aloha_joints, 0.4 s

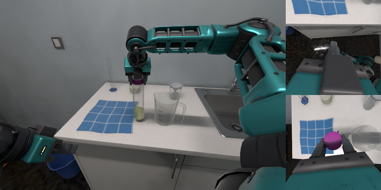R joints 127 58 -117 109 -102 84 84, 503 -333 230, 43 -30 -85, -57 -82 0, 51. L joints 134 10 -146 115 10 7 127, 417 -20 123, 17 -57 -80, -86 -49 16, 0. Torso joints 251. Camera 111 -55 440, 68 -53 -51, -62 -79 0
[2.347, 0.176, -2.553, 2.008, 0.168, 0.125, 2.217, 0.00, 2.211, 1.006, -2.041, 1.907, -1.783, 1.471, 1.460, 0.54, 0.251]

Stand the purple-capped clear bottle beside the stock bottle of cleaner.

[2.348, 0.176, -2.553, 2.009, 0.168, 0.126, 2.217, 0.00, 2.140, 0.999, -2.043, 1.604, -1.789, 1.340, 1.169, 0.44, 0.251]
